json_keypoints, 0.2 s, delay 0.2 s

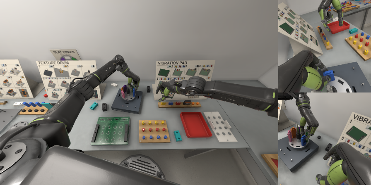R 480 -7 164, -17 38 -91, 91 42 0, 28, tips 15 17 124, 15 77 125, 6 43 74, -10 40 66, -21 39 59. L 537 167 115, -39 -9 -92, -26 96 2, 0, tips 15 -35 124, 16 -54 125, 6 -45 63, -11 -43 56, -22 -41 51. Base. Camera 100 19 607, 64 16 -75, 25 -97 0
{"right": {"points": [500.5, -53.4, 273.1, 457.8, -17.5, 164.2, 501.3, 2.6, 164.3], "thumb": [15.3, 17.0, 124.1], "index": [14.8, 76.6, 125.5], "middle": [6.0, 43.3, 74.0], "ring": [-10.0, 40.0, 65.9], "little": [-20.9, 38.7, 59.4]}, "left": {"points": [584.2, 177.5, 224.8, 534.6, 176.5, 115.1, 539.9, 157.2, 114.7], "thumb": [15.4, -34.7, 123.6], "index": [16.3, -54.2, 125.4], "middle": [6.5, -44.8, 63.1], "ring": [-10.5, -42.9, 55.7], "little": [-22.0, -41.3, 51.1]}, "base": [0.0, 0.0, 0.000]}

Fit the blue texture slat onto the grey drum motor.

{"right": {"points": [500.4, -53.1, 273.1, 457.7, -17.3, 164.2, 501.2, 2.8, 164.3], "thumb": [15.2, 17.1, 124.1], "index": [15.0, 76.3, 124.7], "middle": [5.9, 43.4, 73.8], "ring": [-10.1, 40.0, 66.1], "little": [-20.7, 38.8, 59.4]}, "left": {"points": [583.9, 177.5, 223.4, 533.7, 178.7, 113.8, 539.9, 155.8, 113.3], "thumb": [15.2, -30.9, 124.0], "index": [16.3, -57.3, 125.4], "middle": [6.5, -44.8, 63.0], "ring": [-10.3, -42.7, 55.8], "little": [-21.2, -40.4, 51.8]}}
